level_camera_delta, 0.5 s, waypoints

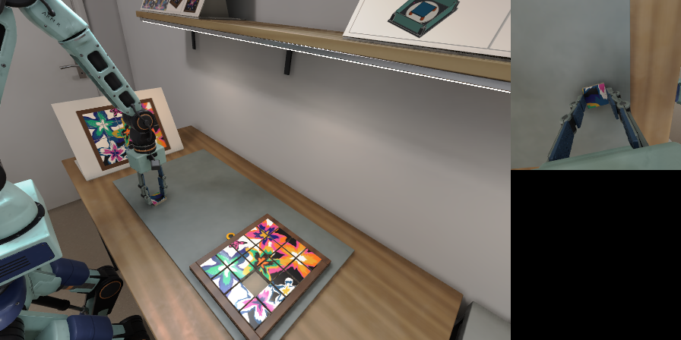R -318 562 652, 0 100 0, -60 0 -80, 48. Base. Camera 598, 3 56 83, 100 -6 0

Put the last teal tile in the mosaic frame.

R509470492499501500492 B500500500
